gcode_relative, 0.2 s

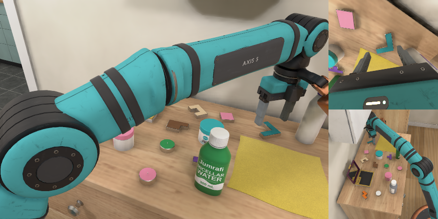R 682 -620 54, 0 0 -100, 54 -84 0, 75. Camera 92 -449 404, 82 18 -54, 25 -97 5

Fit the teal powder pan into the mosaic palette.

G91 G1 X0.0 Y-0.3 Z-5.9
